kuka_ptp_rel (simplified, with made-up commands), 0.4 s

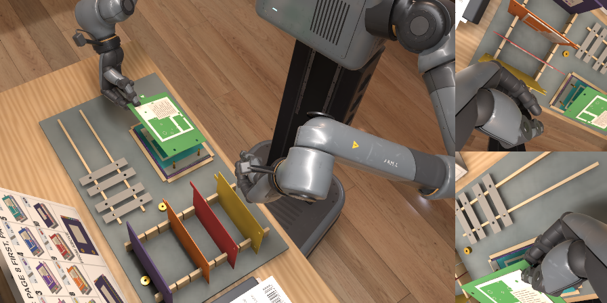R joints -24 65 3 127 90 -63 97, 403 -257 127, 2 95 -31, 31 -30 -90, 0, tips 16 41 123, 24 53 125, 6 53 124, -14 43 57. L joints 30 57 -23 125 99 -91 111, 432 85 257, -50 -79 -36, -34 -20 92, 5, tips 17 -36 124, 24 -58 124, 6 -58 124, -14 -58 121. Torso joints 730. Camera 903 357 1091, -47 -31 -83, -63 77 6

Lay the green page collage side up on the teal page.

R: PTP_REL {A1 6.54, A2 0.19, A3 -5.88, A4 -7.07, A5 6.67, A6 -7.80, A7 3.56}
